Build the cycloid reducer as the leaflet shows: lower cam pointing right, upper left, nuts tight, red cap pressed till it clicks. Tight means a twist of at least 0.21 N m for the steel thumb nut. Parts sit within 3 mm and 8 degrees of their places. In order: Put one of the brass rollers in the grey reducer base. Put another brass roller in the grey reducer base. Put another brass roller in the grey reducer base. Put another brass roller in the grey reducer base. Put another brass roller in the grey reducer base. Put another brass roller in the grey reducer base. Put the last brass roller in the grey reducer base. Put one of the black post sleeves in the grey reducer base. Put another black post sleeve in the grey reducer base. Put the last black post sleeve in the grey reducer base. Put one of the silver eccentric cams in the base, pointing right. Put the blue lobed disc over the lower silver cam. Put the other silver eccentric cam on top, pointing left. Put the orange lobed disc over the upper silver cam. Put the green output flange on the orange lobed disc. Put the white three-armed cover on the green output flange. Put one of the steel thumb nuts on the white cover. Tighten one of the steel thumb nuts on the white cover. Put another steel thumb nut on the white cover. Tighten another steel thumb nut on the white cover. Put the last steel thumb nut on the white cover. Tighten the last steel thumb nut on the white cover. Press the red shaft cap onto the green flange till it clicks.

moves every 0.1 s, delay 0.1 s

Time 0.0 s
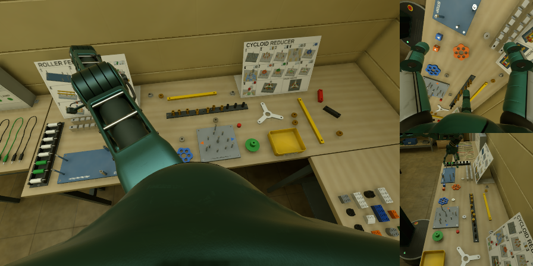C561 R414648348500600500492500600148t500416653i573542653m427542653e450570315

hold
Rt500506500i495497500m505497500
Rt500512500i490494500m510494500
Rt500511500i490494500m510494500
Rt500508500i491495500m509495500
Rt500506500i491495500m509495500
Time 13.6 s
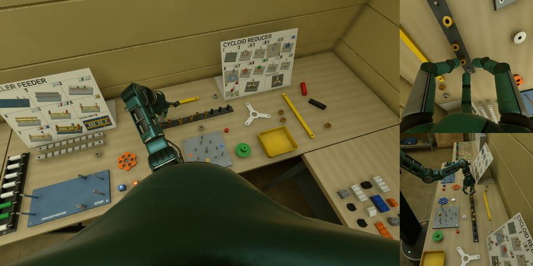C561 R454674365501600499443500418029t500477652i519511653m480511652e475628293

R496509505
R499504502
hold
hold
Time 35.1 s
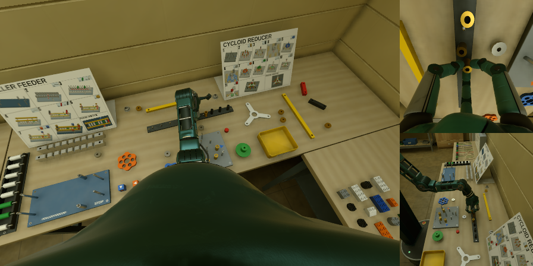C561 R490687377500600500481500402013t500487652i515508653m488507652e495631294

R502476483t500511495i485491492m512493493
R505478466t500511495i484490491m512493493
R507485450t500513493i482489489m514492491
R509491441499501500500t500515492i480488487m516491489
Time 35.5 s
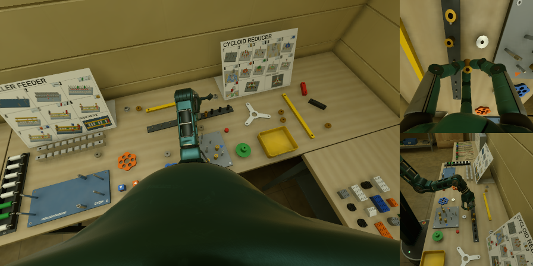C561 R492679366500600501481501402011t500488652i514508652m489506651e496635287

R509495439499502500500i479488487m517491489
R509498442m517491489
R508499447499501499500
R506500460499501499500
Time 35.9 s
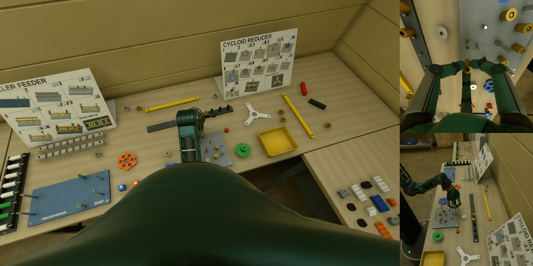C561 R495676342499600501479501402011t500488652i514508652m489506651e498643266

R503500474499501500500
R502501487
R501501494
hold
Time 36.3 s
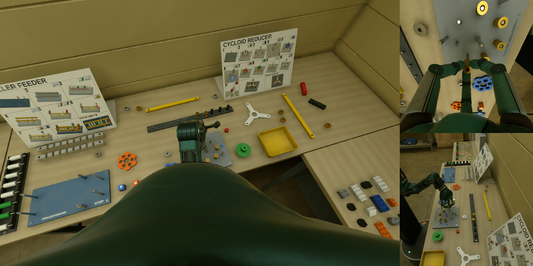C561 R497676332500600501478501403011t500488652i514508652m489506651e499645255

R500500499
Ri479487486m517492489
Ri479487486m517492490
Ri479487486m517492490
Ri479487487m517492490
R500501500t501515492i479487487m517492490
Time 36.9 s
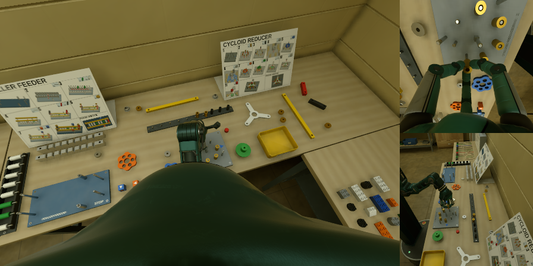C561 R497676332500600500478500402011t500488652i514508652m489506651e499645254

R500506501t501515492i479487486m517492489
R499511501t501515492i479487486m517492489
R499515500t501515492i479487486m517492489
R499518500t501511495i484490491m513494493
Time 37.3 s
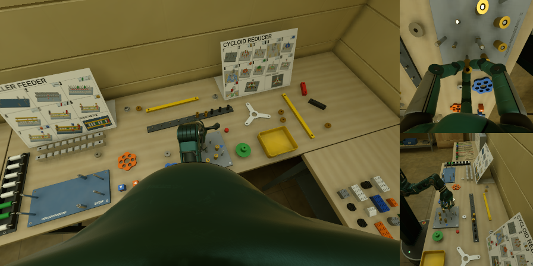C561 R497680332500600500478500402011t500488652i514508652m489506651e500646254

R500518500t500504498i494496497m505498498
R500516500t500499500i501500500m499500500
R500510500t500499500
Rt500498500i501501500m499501500
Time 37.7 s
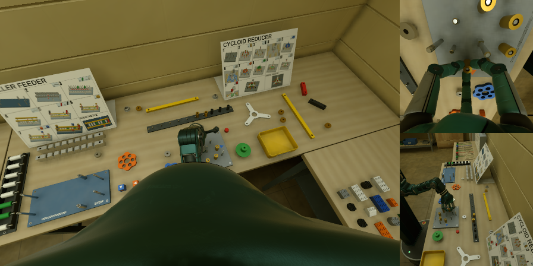C561 R496687332500600500478500402014t500486652i515509653m487507652e500646251

Rt500498499i502501499m499501499
Rt500494500i504502500m496502500
Ri504502500m495503500
R500496500i502501501m496502501
